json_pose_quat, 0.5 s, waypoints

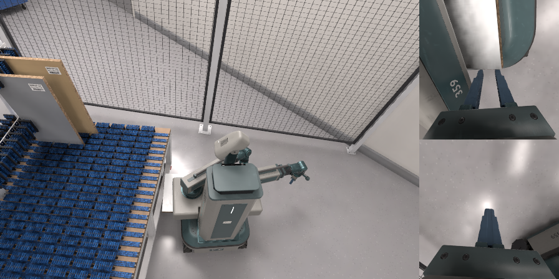R 140 -620 268, 1 -3 -100, -70 71 -3, 0. L 184 -214 289, -40 6 -91, 91 -12 -41, 27. Camera -801 306 2076, 60 -14 -79, -10 -99 10
{"right": {"position": [0.140, -0.620, 0.268], "rotation": [0.002, 0.381, -0.924, 0.015], "gripper": 0.000}, "left": {"position": [0.184, -0.214, 0.289], "rotation": [0.158, -0.734, -0.646, 0.136], "gripper": 0.027}}

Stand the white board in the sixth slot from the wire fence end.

{"left": {"position": [0.184, -0.214, 0.290], "rotation": [0.162, -0.734, -0.645, 0.140], "gripper": 0.029}}
